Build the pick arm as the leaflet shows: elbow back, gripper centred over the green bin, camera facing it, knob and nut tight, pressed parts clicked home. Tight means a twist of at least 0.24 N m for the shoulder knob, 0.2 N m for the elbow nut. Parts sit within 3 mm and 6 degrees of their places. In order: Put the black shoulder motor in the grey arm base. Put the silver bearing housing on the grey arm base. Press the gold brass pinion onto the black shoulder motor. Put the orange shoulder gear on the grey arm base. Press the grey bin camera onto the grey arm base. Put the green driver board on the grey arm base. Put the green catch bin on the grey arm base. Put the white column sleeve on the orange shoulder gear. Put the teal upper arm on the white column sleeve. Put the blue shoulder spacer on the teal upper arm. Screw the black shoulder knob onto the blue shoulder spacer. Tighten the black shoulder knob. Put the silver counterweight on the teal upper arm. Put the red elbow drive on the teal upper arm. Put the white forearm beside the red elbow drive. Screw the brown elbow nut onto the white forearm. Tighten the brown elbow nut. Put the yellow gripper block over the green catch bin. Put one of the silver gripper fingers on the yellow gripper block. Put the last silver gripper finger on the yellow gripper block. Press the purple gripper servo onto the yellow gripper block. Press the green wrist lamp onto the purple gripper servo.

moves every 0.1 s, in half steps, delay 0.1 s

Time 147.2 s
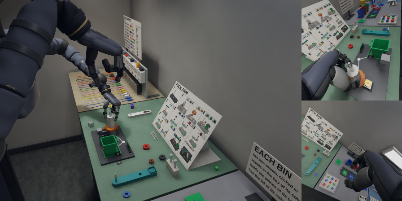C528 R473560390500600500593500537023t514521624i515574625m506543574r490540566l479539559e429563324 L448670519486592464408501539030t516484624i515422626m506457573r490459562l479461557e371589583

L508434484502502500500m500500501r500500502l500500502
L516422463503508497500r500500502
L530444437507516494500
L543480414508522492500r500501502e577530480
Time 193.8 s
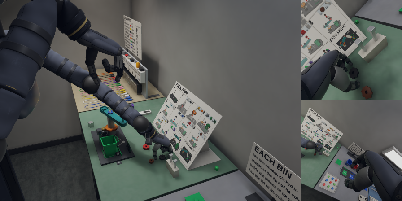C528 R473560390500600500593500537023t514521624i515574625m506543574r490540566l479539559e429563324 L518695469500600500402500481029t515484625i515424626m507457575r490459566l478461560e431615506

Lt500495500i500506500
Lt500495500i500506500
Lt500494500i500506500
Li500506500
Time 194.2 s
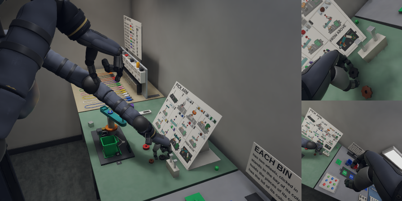C528 R473560390500600500593500537023t514521624i515574625m506543574r490540566l479539559e429563324 L518695469500600500402500481023t515482625i515430626m507457575r490459566l478461560e431615506

Lt500493500i500506500
Lt500493500i500506500
Lt501492499i501507499
Lt500496499i500502499
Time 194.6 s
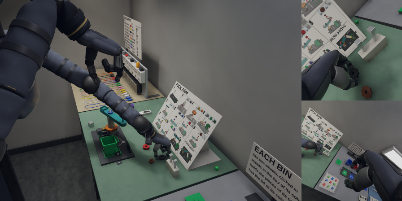C528 R473560390500600500593500537023t514521624i515574625m506543574r490540566l479539559e429563324 L518695469500600500402500481018t514479625i515435626m507457575r490459566l478461560e431615506

Lt501490498i501507498m500500499r500500499l501500499
Lt501483496i502513496m500500497r500500497l501500497
Lt502478494i503518494
Lm500500497r500500497
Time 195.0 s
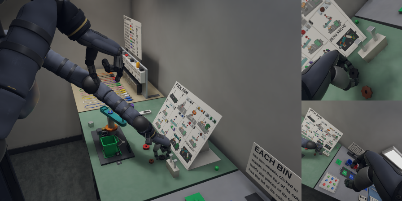C528 R473560390500600500593500537023t514521624i515574625m506543574r490540566l479539559e429563324 L518695469500600500402500481016t515477625i515436625m507456572r490459564l479461557e431615506

Lt502480495m500500497r500500497l501500497
Lm500500497
Lm500500497r500500497
Lm500500497r500500497l500500498
hold
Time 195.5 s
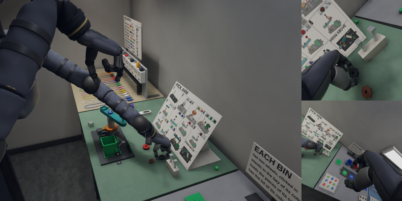C528 R473560390500600500593500537023t514521624i515574625m506543574r490540566l479539559e429563324 L518695469500600500402500481015t515477624i515436625m507456568r490460560l480461555e431616506

Lm500500497r500499497l500499498
L500490502
L501462504m500500497l500499499
L497430507r499499499l500499499
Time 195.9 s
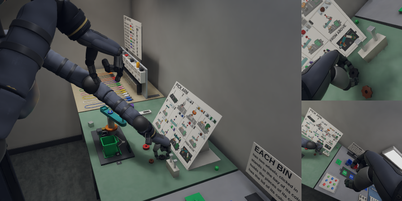C528 R473560390500600500593500537023t514521624i515574625m506543574r490540566l479539559e429563324 L518693469500600500402500481015t515477624i515436625m507456565r491459558l479460552e432615509

L488406509500502500500
L478398511500506500500m500499499r499499499l500499499e505468575
L471396517500510500500
L463404525500514502500
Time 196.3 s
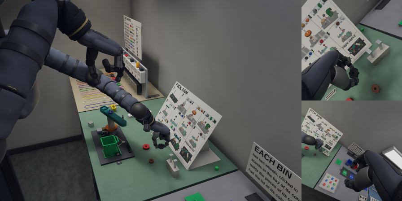C528 R473560390500600500593500537023t514521624i515574625m506543574r490540566l479539559e429563324 L515673471501600500401501484016t515477624i515436625m507456563r490458557l478459551e432609525

L451416536500518502500
L439426547500522502500
L429434556499526502500e459466602
L420446562499528502500e446464603
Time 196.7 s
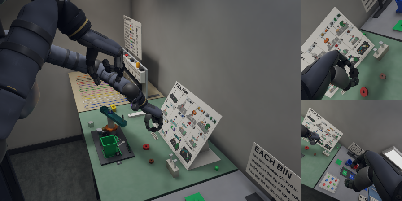C528 R474560390500600500593500537023t514521624i515574625m506543574r490540566l479539559e429563324 L504655479501600500400501498016t515477624i515436625m507455563r490458556l478458551e426602546

L411464566500530502500e431470601
L409476567500530502500e422472595
L410480564500530502500e416470586
L410482562499532502500e410464579
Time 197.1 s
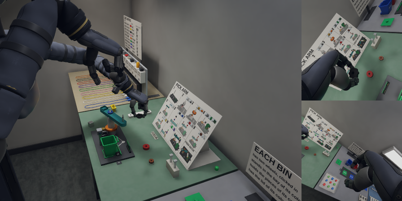C528 R473560390500600500593500537023t514521624i515574625m506543574r490540566l479539559e429563324 L483647496501600500403501523016t515477624i515436625m507455563r490458556l478458551e409596566

L408482563499532502500
L408484563500532502500
L408486563500532502500
L408494561499532502500
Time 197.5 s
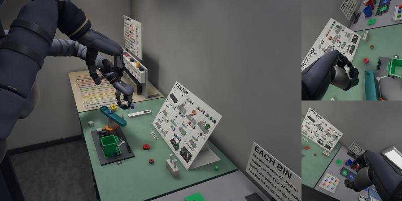C528 R473560390500600500593500537023t514521624i515574625m506543574r490540566l479539559e429563324 L465644508501600500410501543016t515477624i515436625m507455563r490458556l478458551e388587580

L413506558498530500500
L431526547500524500500
L459546526500514502500
L482546510499506502500
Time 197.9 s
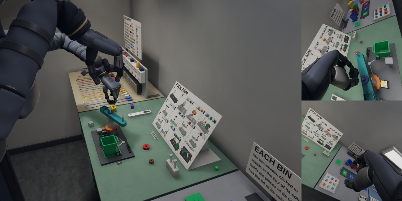C528 R473559390500600500593500537023t514521624i515574625m506543574r490540566l479539559e429563324 L449647519501600500419501559016t515477624i515436625m507455563r490458556l478458551e371581585

L495526503
hold
hold
hold
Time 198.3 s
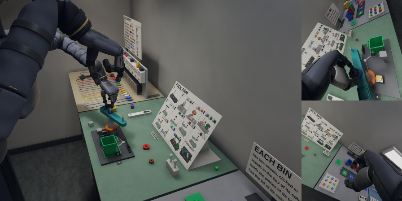C528 R474560390500600500593500537023t514521624i515574625m506543574r490540566l479539559e429563324 L447652519500600499420501561016t515477624i515436625m507455563r490458556l478458551e370582585

L501500498
L505504497502500500500
L507508496
L505510497
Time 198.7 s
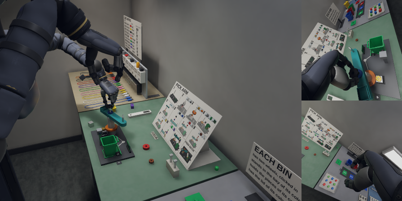C528 R473560390500600500593500537023t514521624i515574625m506543574r490540566l479539559e429563324 L448652519500600500420500561016t515477624i515436625m507455563r490458556l478458551e371582584

L501510498
L500510498
L500510498
L500510500
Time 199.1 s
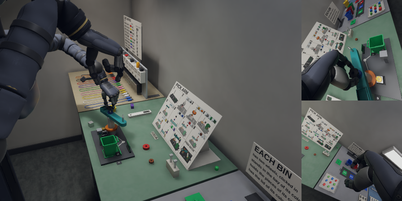C528 R473560390500600500593500537023t514521624i515574625m506543574r490540566l479539559e429563324 L448655518500600500420500560016t515477624i515436625m507455563r490458556l478458551e372584584

L500512500
L502512500
L502510501
L498500500
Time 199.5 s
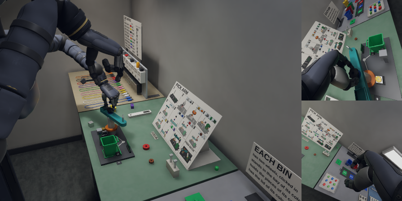C528 R473560390500600500593500537023t514521624i515574625m506543574r490540566l479539559e429563324 L449657518501600500420500560016t515477625i515437625m507455563r490458556l478458551e373584584

hold
hold
L500500500
hold
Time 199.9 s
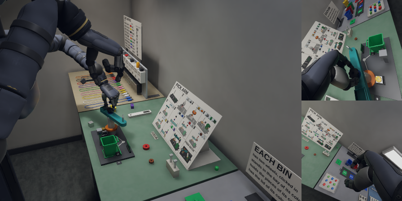C528 R473560390500600500593500537023t514521624i515574625m506543574r490540566l479539559e429563324 L449657518500600500420500560016t515477624i515436625m507455563r490458556l478458551e373584584

hold
L500502500502528500500
L500502500502556500500
L500500500500566500500
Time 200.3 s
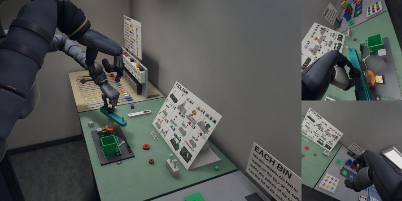C528 R473560390500600500593500537023t514521624i515574625m506543574r490540566l479539559e429563324 L448657518501600501434500575016t516477625i515436625m507455563r490458556l478458551e374584584

L498500499498568500500
L498500499498568500500
L500502500500570500500
L500502500500570500500
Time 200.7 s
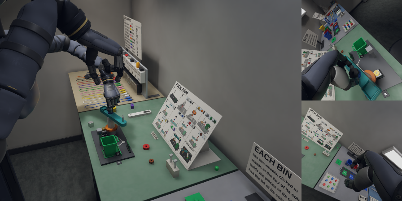C528 R473560390500600500593500537023t514521624i515574625m506543574r490540566l479539559e429563324 L448657518501600500473500596016t516477625i515436625m507455563r490458556l478458551e382586582

L498502500500568500500
L498502500500568500500
L498502500500566500500e553508479
L500502502500544500500t499481495r500499499
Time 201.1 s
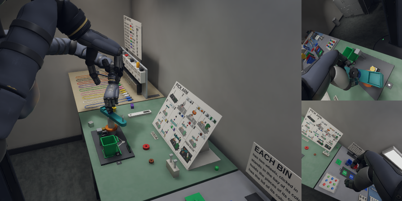C528 R473560390500600500593500537023t514521624i515574625m506543574r490540566l479539559e429563324 L448657518501600499525501597016t516477625i515436625m507455563r490458556l478458551e392589578

hold
hold
hold
Lt500485497i503514496
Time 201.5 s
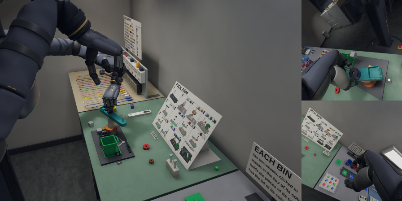C528 R473560390500600500593500537023t514521624i515574625m506543574r490540566l479539559e429563324 L448657518501600499537501593016t515476624i515436625m507455563r490457556l478458551e394589577

Lt500494499i501506499
Lt500501500i500499500
L500502500t500502500i499498500
Lt500503500i499497500
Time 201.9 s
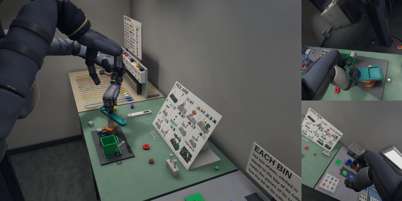C528 R473560390500600500593500537023t514521624i515574625m506543574r490540566l479539559e429563324 L448657518501600499537501593018t515478625i515434625m507455563r490457556l478458551e394589577

Lt500504500i500497500
Lt500510500i500487500m500501505r500501502l501502502
Lt500517500i500480500m500500506r500502506l500502505
Lt500523500i500475500m499500506r500501505l500501504
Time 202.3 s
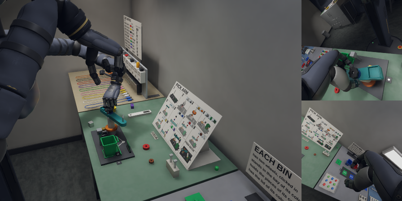C528 R473560390500600500593500537023t514521624i515574625m506543574r490540566l479539559e429563324 L448657518501600499537501593034t515488625i515422626m507456567r490459558l479460553e394589577

Li500480500m499500506r500501503l500501503
Lm499501505r500500502l500500502
Lr500500502
Lm500500502r500500502l501500502
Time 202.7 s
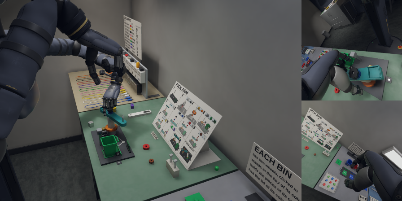C528 R473560390500600500593500537023t514521624i515574625m506543574r490540566l479539559e429563324 L448657518501600499537501593061t515505625i515402626m506457573r490459563l478461557e394589577

Lr500500502l501500502
L500500502t500499500r500500502
L507504519502500501500r500500502l500500502
L515506536
L517504537
